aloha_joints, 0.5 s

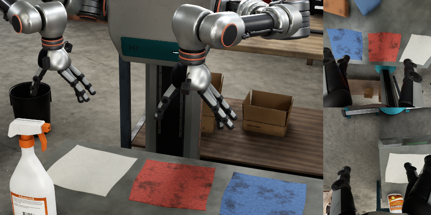R joints 120 44 -117 107 -71 79 147, 477 -206 933, 0 0 -100, 0 100 0, 126, tips 0 -76 145, 23 102 129, 0 74 147, -23 102 129. L joints 109 30 -100 60 -75 97 -60, 657 227 1012, 0 0 -100, 0 -100 0, 126, tips 0 76 145, 23 -101 130, 0 -74 147, -23 -101 130. Torso joints 573. Camera 1758 457 1604, -86 -23 -45, -27 96 1
[1.900, 0.522, -1.750, 1.056, -1.317, 1.701, -1.046, 1.00, 0.000, 0.076, 0.145, 0.023, -0.101, 0.130, 0.000, -0.074, 0.147, -0.023, -0.101, 0.130, 2.090, 0.762, -2.045, 1.875, -1.244, 1.374, 2.562, 1.00, 0.000, -0.076, 0.145, 0.023, 0.102, 0.129, 0.000, 0.074, 0.147, -0.023, 0.102, 0.129, 0.573]

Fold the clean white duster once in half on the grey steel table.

[1.871, 0.497, -1.738, 1.109, -1.290, 1.649, -0.761, 0.81, 0.000, 0.060, 0.145, 0.023, -0.102, 0.130, 0.000, -0.056, 0.147, -0.023, -0.102, 0.130, 2.028, 0.739, -2.010, 1.809, -1.250, 1.349, 2.329, 0.81, 0.000, -0.060, 0.145, 0.023, 0.102, 0.129, 0.000, 0.058, 0.146, -0.023, 0.102, 0.129, 0.573]
